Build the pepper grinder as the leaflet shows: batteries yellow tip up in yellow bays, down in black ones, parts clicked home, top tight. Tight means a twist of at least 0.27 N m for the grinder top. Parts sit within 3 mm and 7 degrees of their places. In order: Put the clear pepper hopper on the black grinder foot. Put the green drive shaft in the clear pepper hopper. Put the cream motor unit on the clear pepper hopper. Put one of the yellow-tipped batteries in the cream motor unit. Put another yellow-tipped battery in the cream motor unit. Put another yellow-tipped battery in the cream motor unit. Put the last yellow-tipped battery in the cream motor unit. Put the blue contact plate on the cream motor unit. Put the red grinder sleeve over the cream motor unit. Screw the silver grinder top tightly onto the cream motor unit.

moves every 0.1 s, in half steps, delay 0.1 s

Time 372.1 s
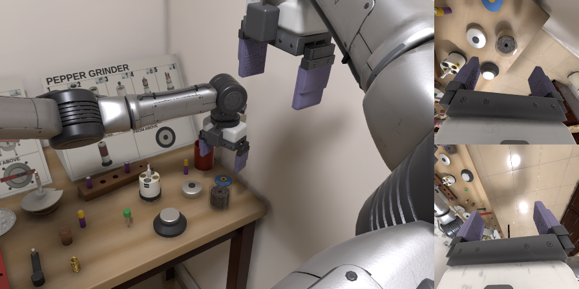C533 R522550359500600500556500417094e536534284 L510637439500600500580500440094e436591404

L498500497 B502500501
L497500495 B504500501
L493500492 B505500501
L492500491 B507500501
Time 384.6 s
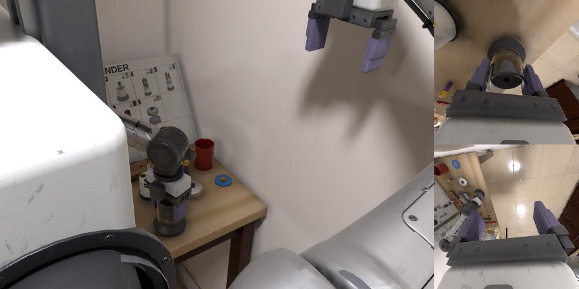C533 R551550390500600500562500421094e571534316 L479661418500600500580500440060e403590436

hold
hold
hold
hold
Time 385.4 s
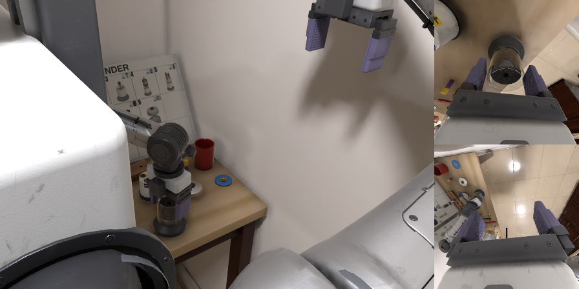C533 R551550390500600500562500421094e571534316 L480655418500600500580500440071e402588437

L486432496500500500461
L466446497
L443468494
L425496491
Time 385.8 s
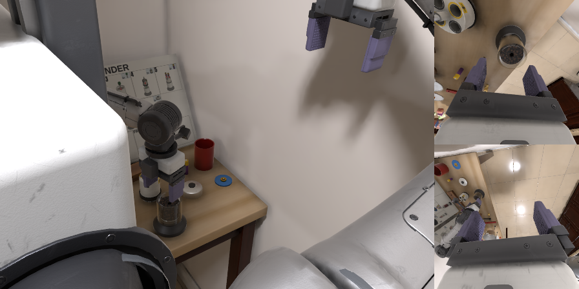C533 R551550390500600500562500421094e571534316 L472644417500600500580500440062e395580438

L419518492
L426542492
L439556494
L463554496
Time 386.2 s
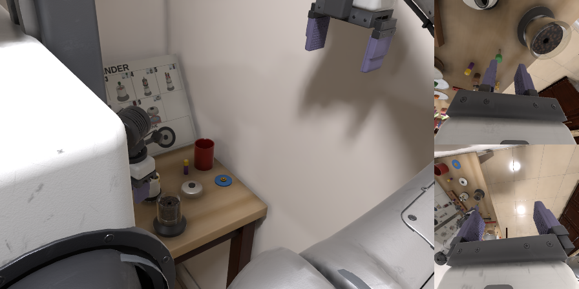C533 R551550390500600500562500421094e571534316 L458650416500600500580500440032e385574436

L484544500
L497526502
hold
hold
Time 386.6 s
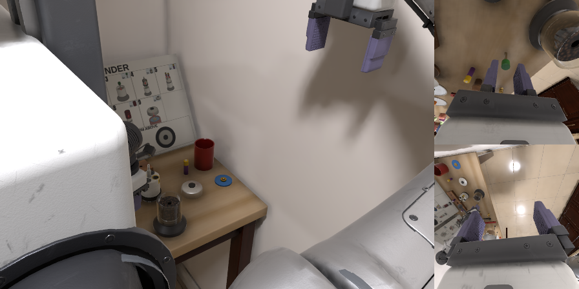C533 R551550390500600500562500421094e571534316 L455658416500600500580500440032e383575434

hold
hold
L499510498
L496518498
L496520498
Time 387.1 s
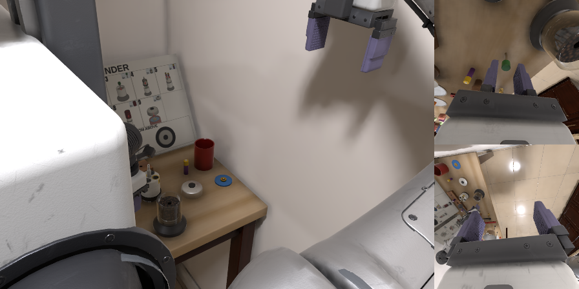C533 R551550390500600500562500421094e571534316 L454660416500600500580500440032e383576434

L498514501
hold
L500502500
hold
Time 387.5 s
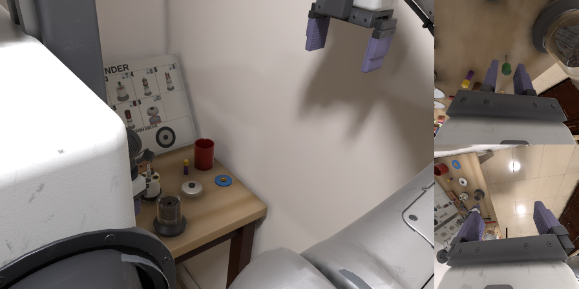C533 R551550390500600500562500421094e571534316 L454662416500600500580500440032e384577434

hold
L500500500501500502468
hold
L500500500500500500500
hold
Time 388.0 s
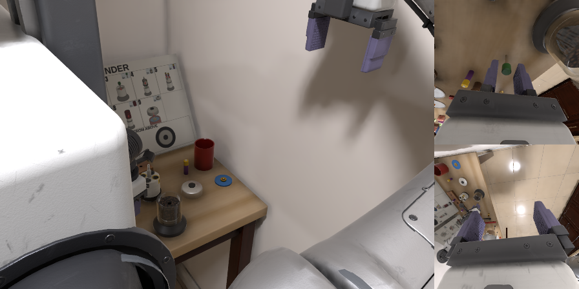C533 R551550390500600500562500421094e571534316 L454662415499600500580501440029e384577434

hold
hold
hold
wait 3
L502474499
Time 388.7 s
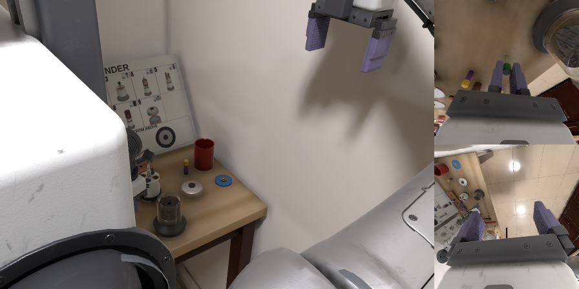C533 R551550390500600500562500421094e571534316 L454662416499600500580501440016e384577434

L504446500
L517422502
L533412501
L554414505
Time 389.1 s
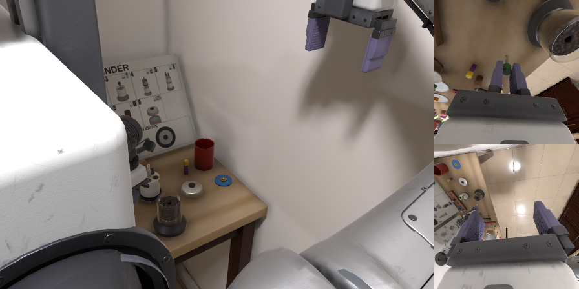C533 R551550390500600500562500421094e571534316 L456651415499600501580501440016e383573435

L572428509e549514520
L582452510e566528522
L579474509
L561500506
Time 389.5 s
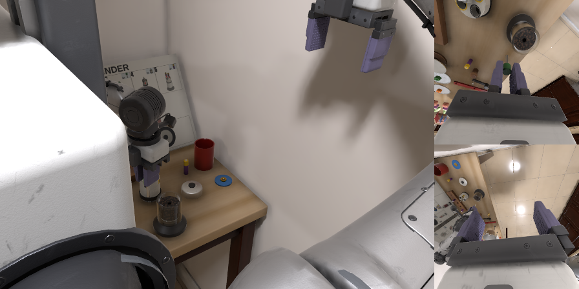C533 R551550390501600500562500421094e571534316 L470636417499600500580501440016e392575438

L542516505
L520514502
L505504501
hold
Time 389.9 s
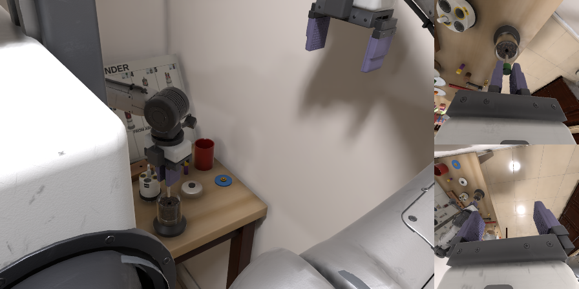C533 R551550390501600500562499421094e571534316 L479637418499600500580501440016e401581439

hold
hold
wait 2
L500526500
L498548501
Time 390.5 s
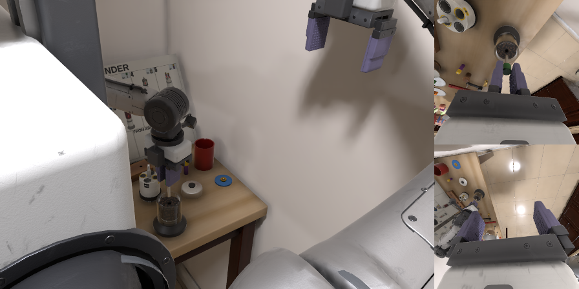C533 R551550390500600500562500421094e571534316 L479638418499600500580501440016e401582439

L499538498
hold
hold
hold
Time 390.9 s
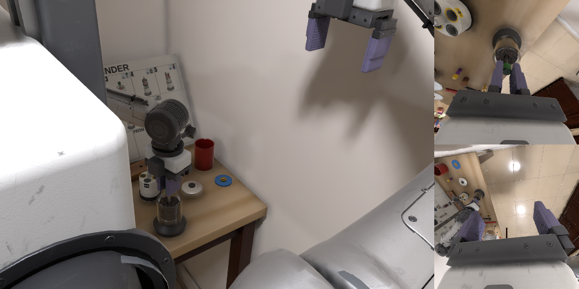C533 R551550390500600500562500421094e571534316 L479644418499600500580501440016e401584438

hold
L501520502
L501540502
L499536498
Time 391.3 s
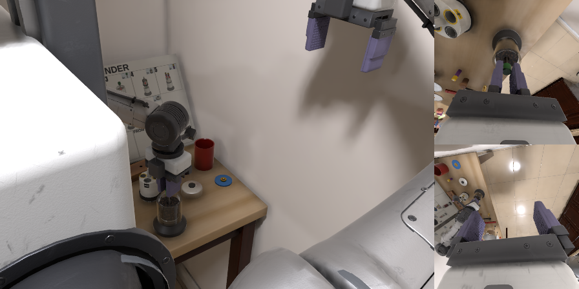C533 R551550390500600500562500421094e571534316 L479648418499600500580501440016e402585438

L500520500
L501508502
hold
hold
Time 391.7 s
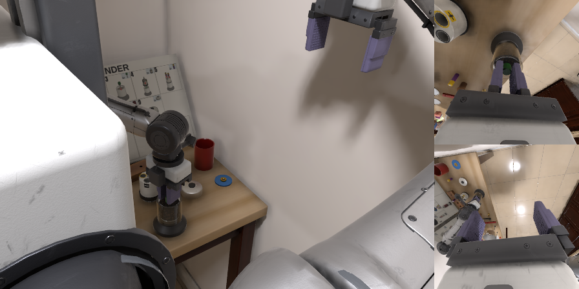C533 R551550390500600500562500421094e571534316 L479651418499600500580501440016e402587437

hold
L500500500500500500515
L500500500500500500511
hold
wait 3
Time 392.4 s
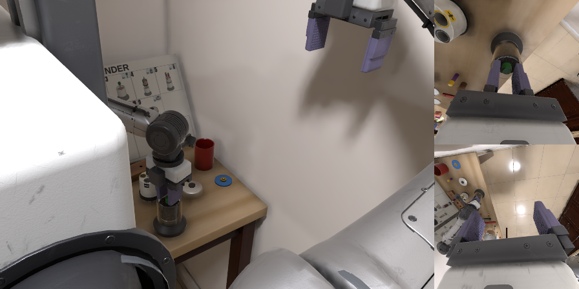C533 R551550390500600500562500421094e571534316 L479651418499600500580501440027e402587437

L497488502
L494468506500502500500
L488456519500506500540
L479458535500508500500
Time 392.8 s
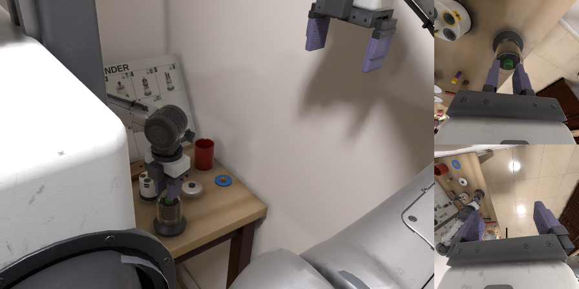C533 R551550390500600500562500421094e571534316 L479647419499600500579501439027e401585438

L465470555500510500500
L455490573500514500500
L450508580500514500500
L453520574500512500500
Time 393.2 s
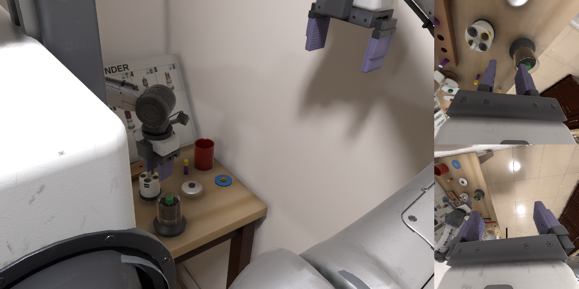C533 R551550390500600500562500421094e571534316 L471642432499600500573501432042e393576438

L464526558500510500500
L476528537500508500500
L486524520
L493512509
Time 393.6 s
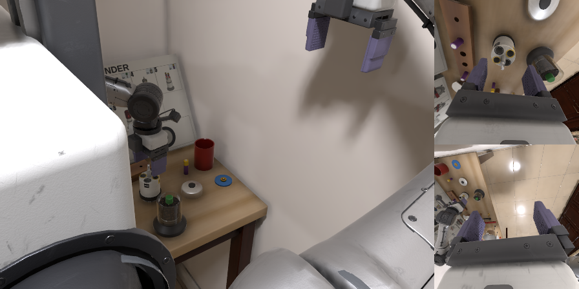C533 R551550390500600500562500421094e571534316 L463648444500600500569500427067e387572437

hold
hold
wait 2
L499512503
L499526505
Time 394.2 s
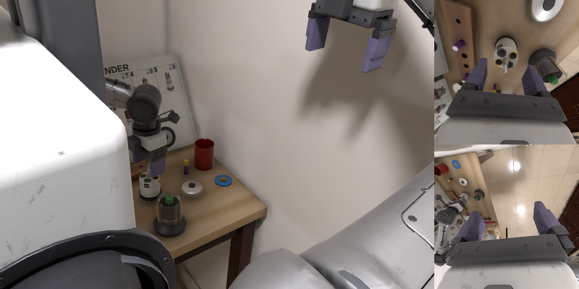C533 R551550390500600500562500421094e571534316 L463649444500600500569501427067e388573437

L498534504
L498534501
L500534500
L500532500
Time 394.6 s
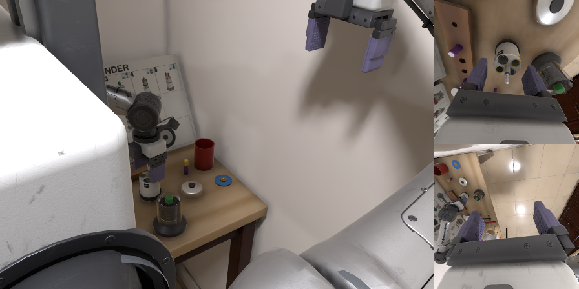C533 R551550390500600500562500421094e571534316 L463656445499600500569501427067e389576437

L498526501
L500518500
hold
L500502500
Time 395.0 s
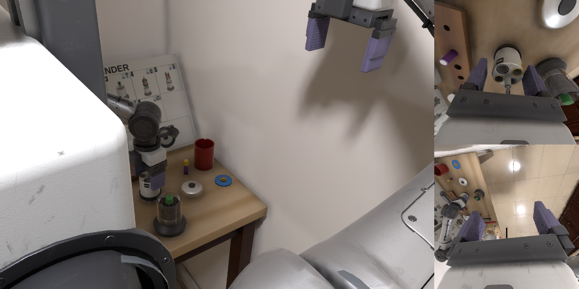C533 R551550390500600500562500421094e571534316 L463661445499600500569501427067e390578437

hold
hold
L500500500500500500460
L500500500500500500460
L500500500500500500460
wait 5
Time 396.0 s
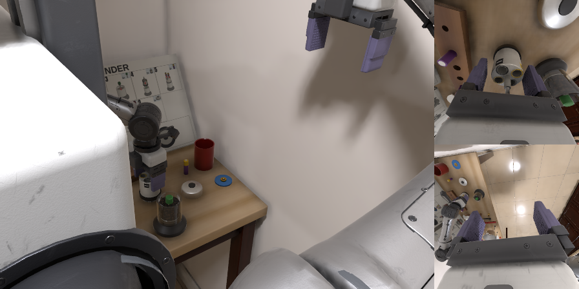C533 R551550390500600500562500421094e571534316 L463661445500600500569501427059e390578437

L500500500500500500460
L500500500500500500490
L500500500500500500490
L500500500500500500490
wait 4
L502478496500496500500
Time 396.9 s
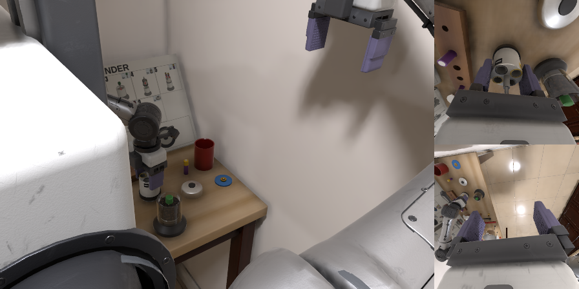C533 R551550390500600500562500421094e571534316 L463661445500600500569501427052e390578437

L507452491500488500500
L515430482500480500500e495468507
L523418468500472500500e500472507
L532414451500468500500
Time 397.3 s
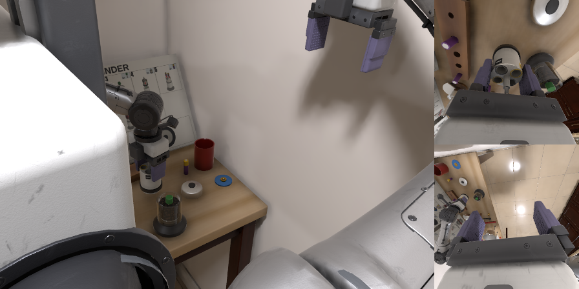C533 R551550390500600500562500421094e571534316 L466647441500600501578501438052e389573438

L536420439498466501500
L540428430498466501500
L542440429500466500500
L538464438500472500500
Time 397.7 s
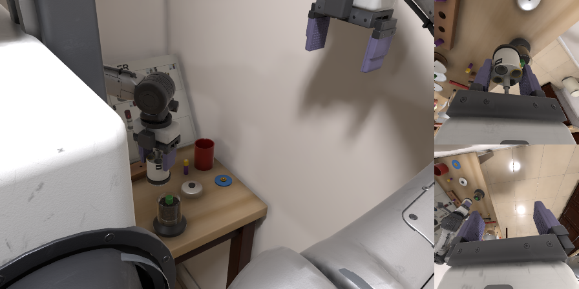C533 R551550390500600500562500421094e571534316 L473633428499600500590501457052e392573439

L533488450500478500500
L522512466499484498500
L512526481499488498500
L503522494
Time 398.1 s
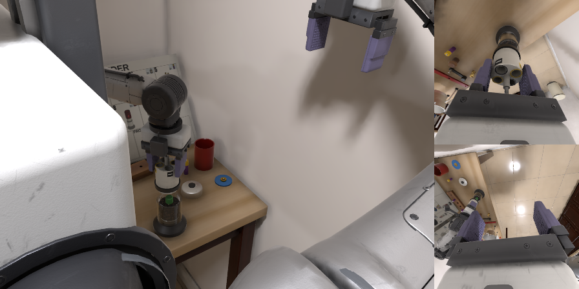C533 R551550390500600500562500421094e571534316 L479633418500600500596500472052e400580439

L502508499500498500500
hold
hold
hold
L500516500
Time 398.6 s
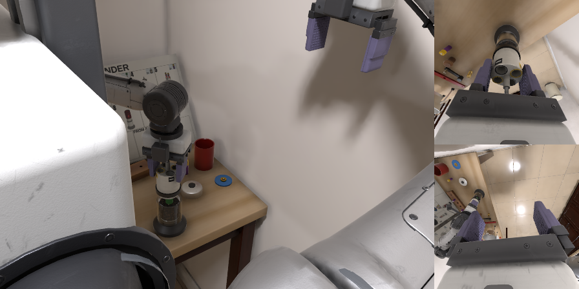C533 R551550390500600500562500421094e571534316 L479634418500600500596500473052e400580439

L502530499
L502530496
L502520499500500500500
L501514502
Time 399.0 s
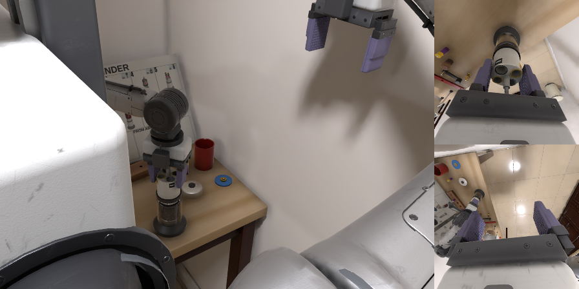C533 R551550390500600500562500421094e571534316 L480638418500600500596500473052e400582438

L501512502
L500510500
L500508500
hold
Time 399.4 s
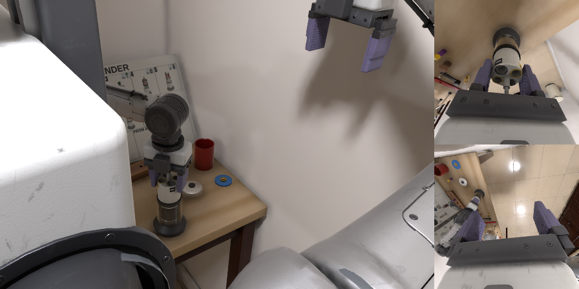C533 R551550390500600500562500421094e571534316 L480641418499600500596501473052e401584438

L500504500
L500492500
L500480500
L500480500
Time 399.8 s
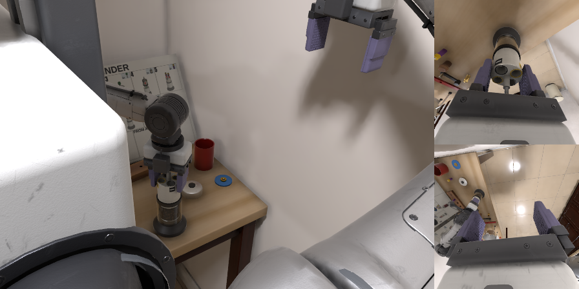C533 R551550390500600500562500421094e571534316 L480640418499600500596500473052e401583438

hold
hold
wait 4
L500506500
L501514502
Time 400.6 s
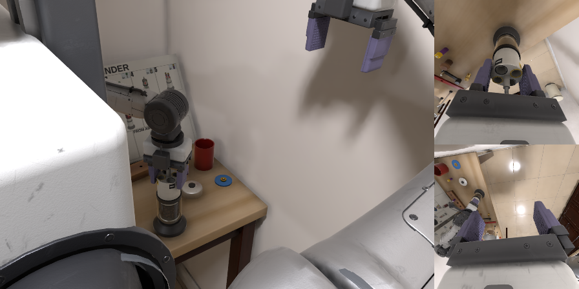C533 R551550390500600500562500421094e571534316 L480639418500600500596500473052e400583438

L501516502
L500514500
hold
hold
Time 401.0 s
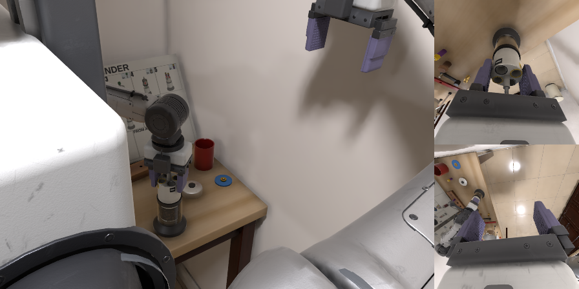C533 R551550390500600500562500421094e571534316 L480641418499600500596501473052e401584438

L500502500
L500502500500500500514e502494503
L502502499500500500513
hold
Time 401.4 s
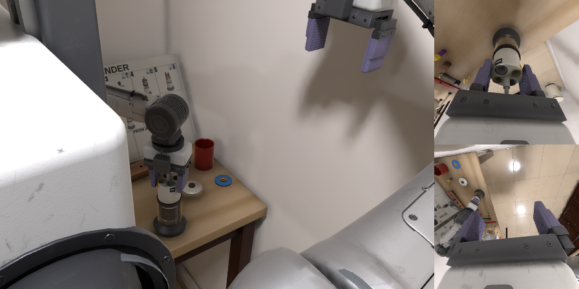C533 R551550390500600500562500421094e571534316 L480641418499600500596501473052e401583438

hold
L500500500
hold
L498494501
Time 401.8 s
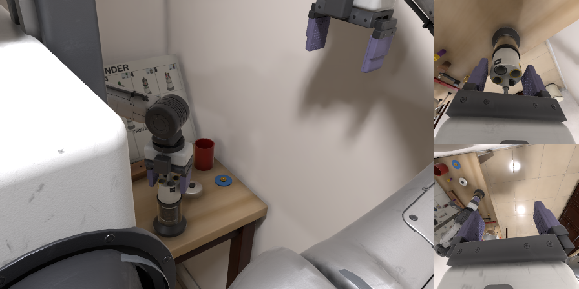C533 R551550390500600500562500421094e571534316 L480641418499600500596501473065e401583438

L500472500
L498444501500502500500
L489424502500508500500
L475418501500512500500
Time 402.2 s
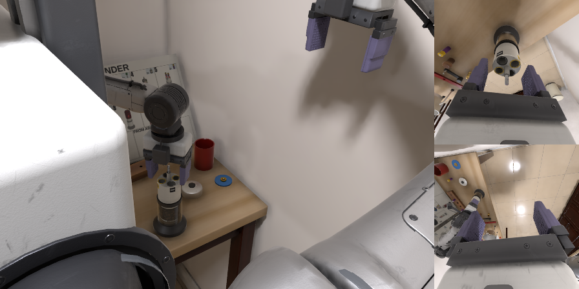C533 R551550390500600500562500421094e571534316 L479633418500600500596500472065e401581439

L452436498500512500500
L431464497498512501464
L411500494498512501500
L399530494500514500500
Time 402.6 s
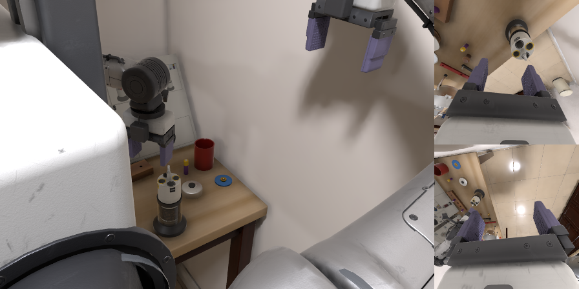C533 R551550390500600500562500421094e571534316 L468622418500600500593500463065e391570439

L395554494500516500500
L397570495500518500500
L405580496500518500500
L412588496500518500500
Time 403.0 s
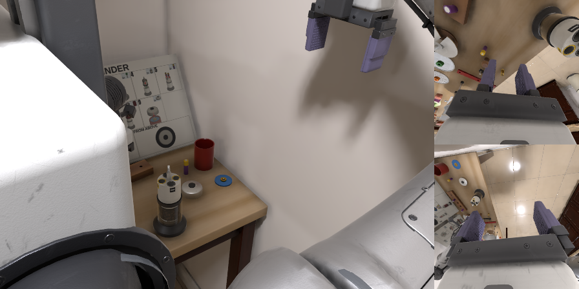C533 R551550390500600500562500421094e571534316 L445635417500600500588500452034e373555433

L425590498500516500500
L439588499500514500500
L461572500500510500500
L478552501500508500500
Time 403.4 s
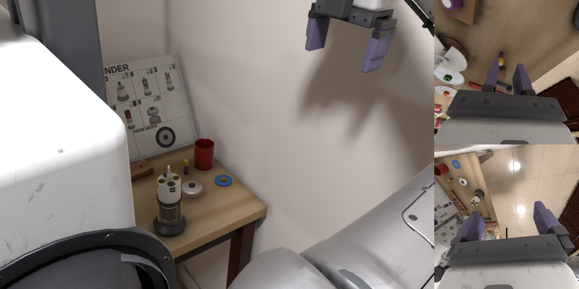C533 R551550390500600500562500421094e571534316 L429655417500600500581500442029e370553431

L491528501
hold
hold
L501500502
hold
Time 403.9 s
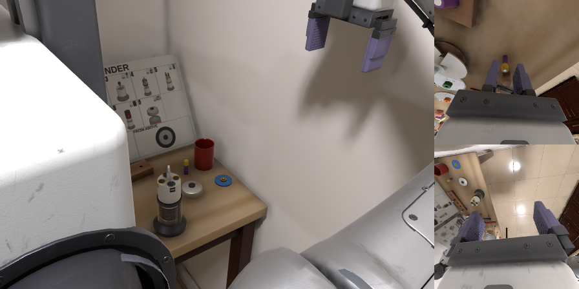C533 R551550390500600500562500421094e571534316 L428659417500600500580500440029e371555431

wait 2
L500512500
L500524500
L500524500
L500516500
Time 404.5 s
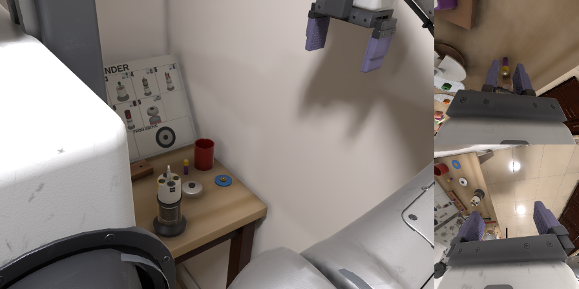C533 R551550390500600500562500421094e571534316 L428662417500600500580500440029e372558431

L500514500
L499514498
hold
hold
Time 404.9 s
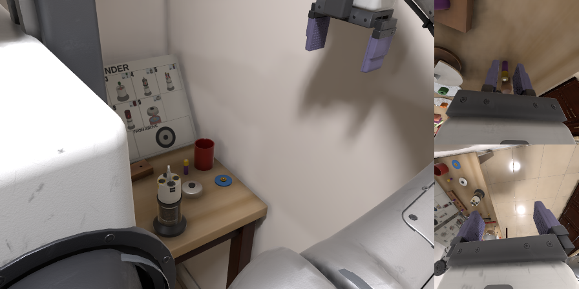C533 R551550390500600500562500421094e571534316 L428665417500600500580500440029e372560431

hold
L500500500501500502471
hold
hold
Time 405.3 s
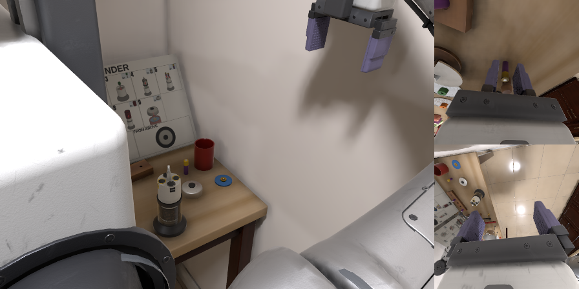C533 R551550390500600500562500421094e571534316 L428665417499600500580501440029e372560431

hold
hold
hold
hold
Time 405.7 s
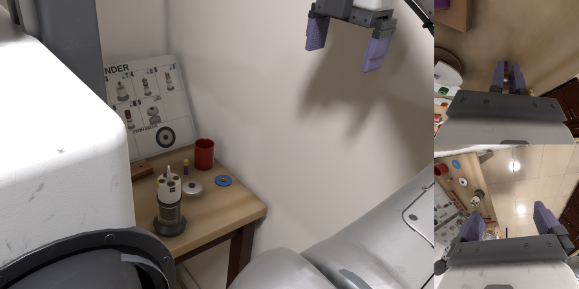C533 R551550390500600500562500421094e571534316 L428665417499600501580501440013e372561431

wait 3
L508476502500504500500
L520452502500508500500
L542430505500514500500
L563420505498518501500
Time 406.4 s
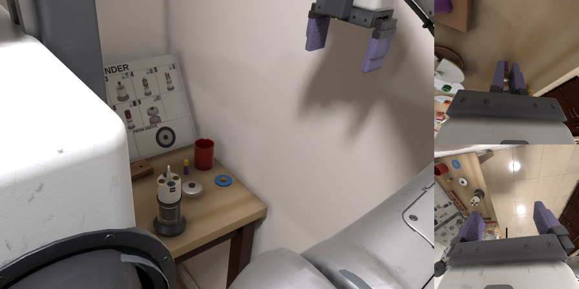C533 R551550390500600500562500421094e571534316 L430660417499600501578501438013e372558431

L576416507500522500500
L582416510500524500500
L587416509500524500500
L592416506500522500500
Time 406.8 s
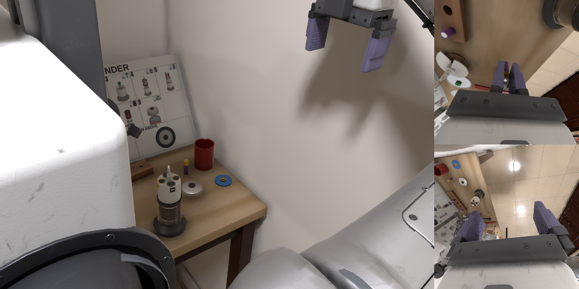C533 R551550390500600500562500421094e571534316 L445642418499600501568501426013e374558433

L595418504500522500500e558540528
L598422505500524500500
L600426509500524500500
L598436510500522500500
